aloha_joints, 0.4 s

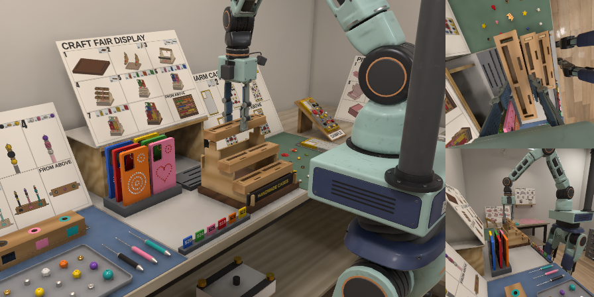R joints -9 33 -26 105 20 46 62, 504 -93 200, 1 1 -100, -100 -1 -1, 44. Torso joints 439. Base. Camera -320 854 575, 64 -69 -34, -73 -68 0
[-0.151, 0.571, -0.448, 1.835, 0.344, 0.805, 1.088, 0.32, 0.439, 0.000, 0.000, 0.000]

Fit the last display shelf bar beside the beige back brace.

[-0.138, 0.579, -0.439, 1.836, 0.361, 0.800, 1.080, 0.25, 0.440, 0.000, 0.000, 0.000]
